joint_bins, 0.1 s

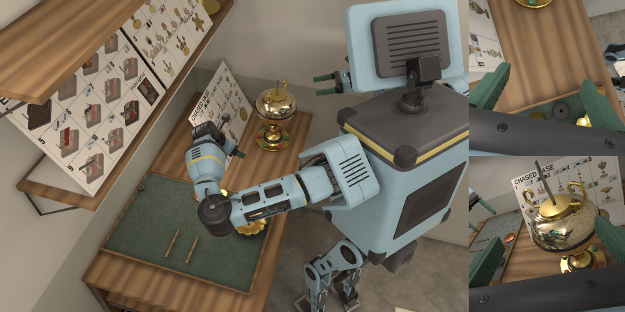R joints 33 36 -24 123 67 -49 -1, 462 -96 324, 53 81 -25, 79 -58 -20, 110. L joints 45 71 -38 106 105 -72 -53, 415 326 232, 13 -59 -80, -97 -23 1, 85. Torso joints 518. Base. Camera -439 818 1274, 58 -34 -74, -51 -86 -1

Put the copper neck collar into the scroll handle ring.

128 128 128 128 128 128 128 254 121 132 129 121 133 131 115 203 128 128 128 128
